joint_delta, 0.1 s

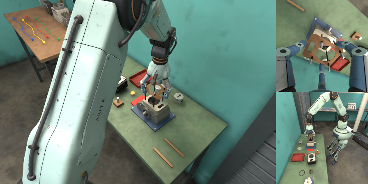R joints 2 29 95 1 48 -66, 513 -17 174, 1 0 -100, 44 90 1, 90, tips 0 -55 147, 45 26 146, -45 26 147. Torso joints 280. Base. Camera -47 -167 712, 66 28 -70, 40 -92 0

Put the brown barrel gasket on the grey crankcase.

R500522507500470499485t500501500i495499500m505499500 B500500500
